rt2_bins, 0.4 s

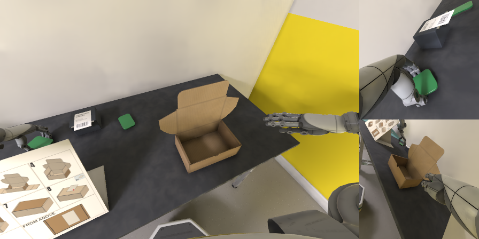R 368 -477 1002, 11 13 -98, 63 76 18, 39, tips 30 105 101, 29 155 105, 5 166 110, -19 156 105. L 602 593 866, 1 0 -100, -92 39 -1, 60, tips 12 -11 134, 25 -87 135, 7 -88 135, -11 -89 131. Base. Camera 132 -12 1453, 66 -10 -74, -15 -99 0

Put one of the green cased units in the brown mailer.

0 128 128 128 128 128 128 159 128 128 128 128 128 128 128 128 128 128 128 128 128 128 143 128 128 128 142 128 128 128 128 128 128 128 128 128 128 128 128 128 128 128
